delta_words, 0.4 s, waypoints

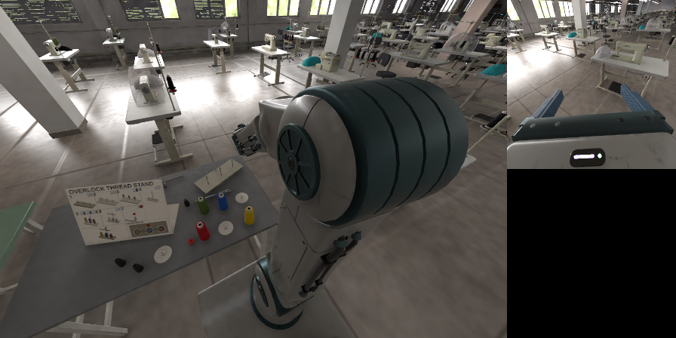R 85 334 578, 46 29 84, 88 -4 -47, 110. Base. Head -27 44. Camera 867, 0 70 72, 100 0 0

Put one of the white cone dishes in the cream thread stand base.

R left 1 down 1 tipaway 0 B513501618 E500500
